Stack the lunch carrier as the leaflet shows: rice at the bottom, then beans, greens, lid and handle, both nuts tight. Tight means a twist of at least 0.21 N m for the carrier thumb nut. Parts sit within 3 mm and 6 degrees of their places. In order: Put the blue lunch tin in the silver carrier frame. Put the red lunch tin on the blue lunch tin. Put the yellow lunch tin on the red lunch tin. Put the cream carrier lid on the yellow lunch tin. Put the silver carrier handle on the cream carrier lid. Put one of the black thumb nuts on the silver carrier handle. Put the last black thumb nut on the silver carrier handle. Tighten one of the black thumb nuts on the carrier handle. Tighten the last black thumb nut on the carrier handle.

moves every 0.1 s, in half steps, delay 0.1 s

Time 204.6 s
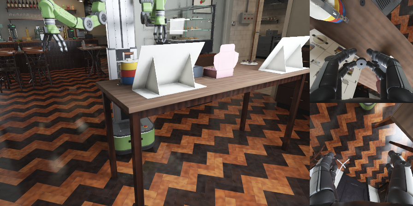C520 R340526577500600500593500464126t518426647i518574647m482574647r482426647e371487644 L509516603501600500540500592022t518519646i518481647m482481646r482520647e492481673

B497491509
B497492507
Lr500483493 B498494506
B499495505
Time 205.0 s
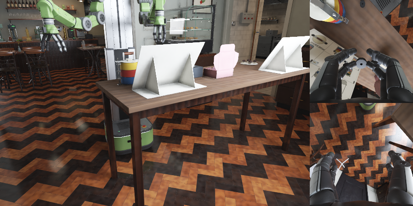C520 R340526575500600500594500466126t518426647i518574647m482574647r482426647e369487642 L508516604501600500538500593022t518519646i518481647m482481646r482519646e490481674

Lr500482494 B499497504
B499498502
Lm500516495
B500499501
